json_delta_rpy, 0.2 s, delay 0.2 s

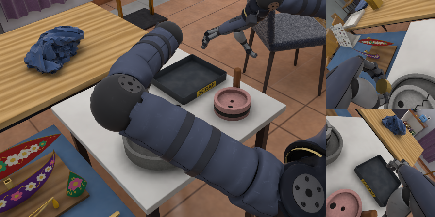R 538 -142 202, 0 0 -100, 92 39 0, 96, tips 15 -36 107, 21 130 107, 4 130 108, -12 131 105, -31 125 83. L 563 211 200, 0 0 -100, -62 -78 0, 25, tips 15 -25 124, 24 -65 126, 6 -66 125, -10 -43 56, -22 -42 51. Camera -87 582 785, 62 -44 -65, -63 -77 -8

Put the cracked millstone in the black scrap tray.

{"left": {"position": {"x": 6.6, "y": 11.4, "z": 1.2}, "rotation": {"roll": -0.2, "pitch": 0.0, "yaw": -7.9}, "grip": 0.11}}
